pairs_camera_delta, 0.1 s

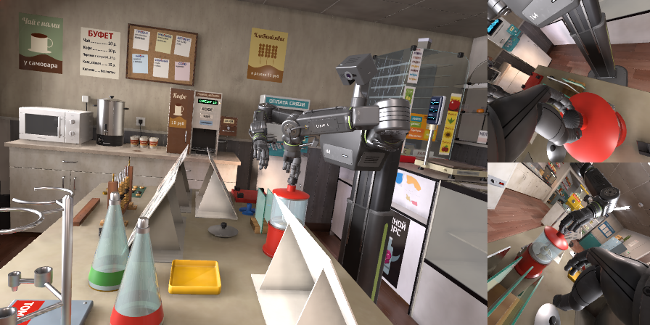R 78 17 1359, -12 99 -10, 17 -8 -98, 44, tips 13 10 104, 20 67 105, 5 68 105, -8 34 56, -18 33 50. L 173 61 1155, -17 98 -3, -27 -8 -96, 28, tips 12 -18 104, 20 -58 105, 5 -58 105, -9 -34 53, -18 -33 48. Base. Camera 508, 11 -98 -17

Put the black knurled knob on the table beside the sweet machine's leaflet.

R: position x=+0 y=+0 z=+0 grip=-1 thumb thumb_x=+0 thumb_y=+0 thumb_z=+0 middle middle_x=+0 middle_y=+0 middle_z=+0 ring ring_x=+0 ring_y=+0 ring_z=+0 little little_x=+0 little_y=+0 little_z=+0 | L: position x=+0 y=-1 z=+1 rotation rx=+2.9 ry=-26.0 rz=-4.5 grip=-15 thumb thumb_x=+2 thumb_y=-18 thumb_z=-5 index index_x=-1 index_y=+9 index_z=-2 middle middle_x=-1 middle_y=+9 middle_z=-3 ring ring_x=+0 ring_y=+0 ring_z=-2 little little_x=+1 little_y=-1 little_z=-2 | base forward=+0 left=+0 turn_left=+0.0
